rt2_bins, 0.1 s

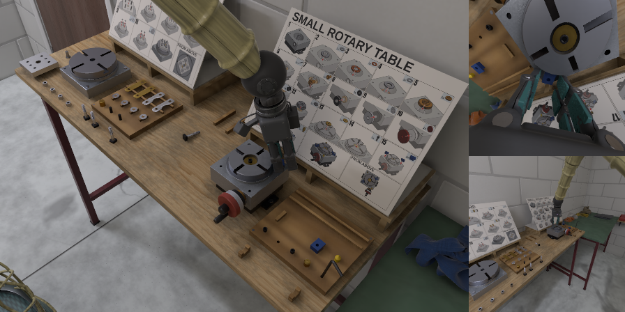R 762 -596 964, 16 -19 -97, 76 65 0, 32. Base. Camera 181 -946 1650, 53 45 -71, 65 -76 0

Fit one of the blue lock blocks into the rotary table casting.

0 128 128 128 128 128 128 176 128 128 128
